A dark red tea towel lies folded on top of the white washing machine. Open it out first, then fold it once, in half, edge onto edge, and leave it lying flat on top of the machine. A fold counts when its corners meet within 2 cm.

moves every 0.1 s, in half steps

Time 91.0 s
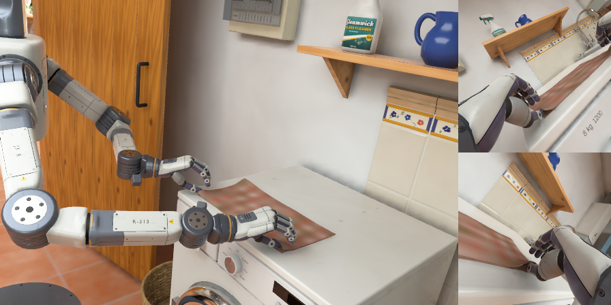C520 R545624448574564518562423515016t515531624i521562625m504562625r488562622l473564609e416607415 L493624511576565508436576493016t515469625i521438625m504438625r488438621l473436609e407604582

R471494492t500501500i500499500r500501500l500501500 L470494496
R469490492t500497500i500503500m500503500r500504500l500504500 L471490494t500503500i500497500m500497500r500497500l500496500
R465480484 L466482487
R461470475t500494500i500506500m500506500r500507500l500506500 L461470477t500505500i500494500m500494500r500494500l500494500
R456458465t500494500i500506500m500506500r500506500l500506500 L455456467t500506499i500494500m500494500r500494500l500494500
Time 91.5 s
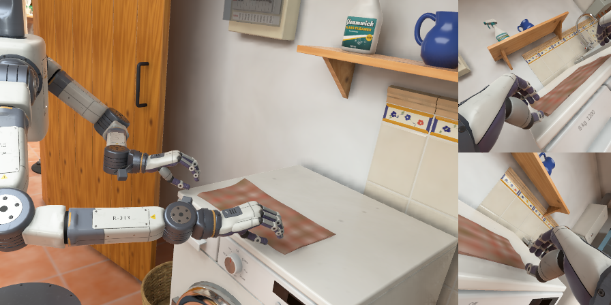C520 R536619444574564518562423515024t515527624i521567625m504567625r488567622l472569609e408604409 L484618508576565508436576493024t515472625i521433625m504433625r488433621l473431609e406606583

R452450462t500495500m500505500r500505500l500505500 L452448462r500495500
R453446460t500493500i500507500m500507500r500507500l500507500 L451446460t500508500i500493500m500493500r500493500l500493500
R456450463t500495500i500505500m500505500r500505500 L454450463
R467462475t500494500i500506500m500506500r500506500l500506500 L466462472t500506500i500494500m500494500r500494500l500494500
R479474484t500496500 L478474482e509490484
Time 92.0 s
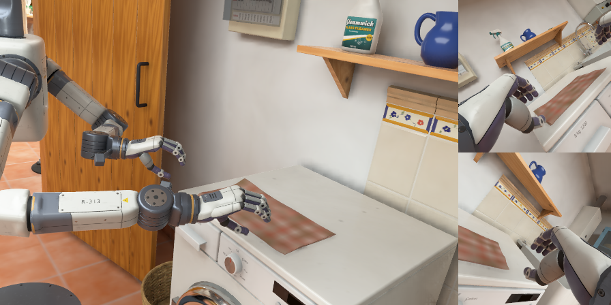C520 R525607436574564519562423515040t515520624i521575625m504575625r488575622l472577610e397593398 L473607499576565508436576493040t515481624i521425625m504425625r488425621l473423609e407606576

R490486491 L490488491t500502500
L499496498
hold
hold
hold
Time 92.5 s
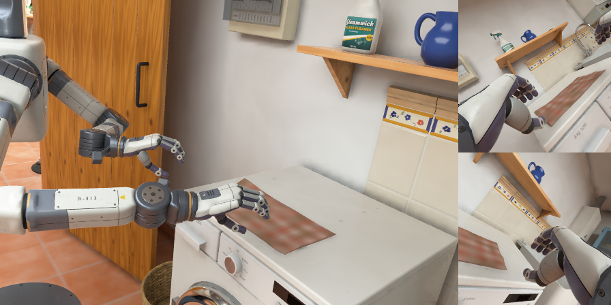C520 R524605435574564519562423515044t515517624i521577625m504577625r488577622l472579610e395591396 L472605498576565508436576493044t515483624i521423625m504423625r488423621l473421609e408605575

hold
hold
hold
hold
hold
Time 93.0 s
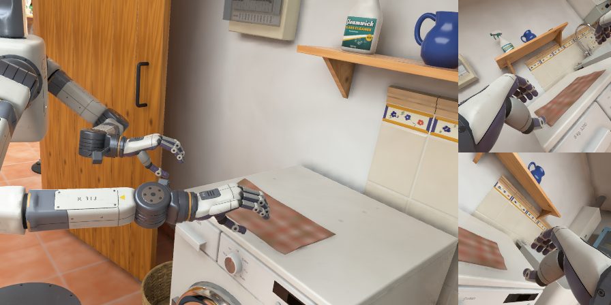C520 R524605435574564519562423515044t515517624i521577625m504577625r488577622l472579610e395591397 L472605498576565508436576493044t515483624i521423625m504423625r488423621l473421609e408605575

hold
hold
hold
hold
hold
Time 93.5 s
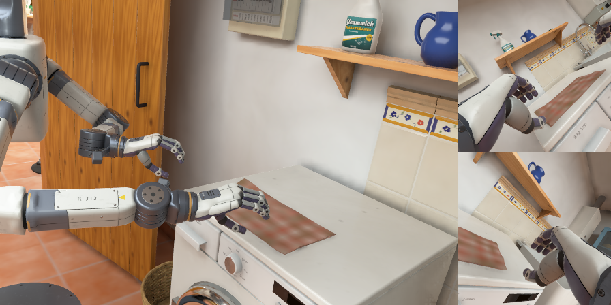C520 R524605435574564519562423515044t515517624i521577625m504577625r488577622l472579610e395591397 L472605498576565508436576493044t515483624i521423625m504423625r488423621l473421609e408605575

done
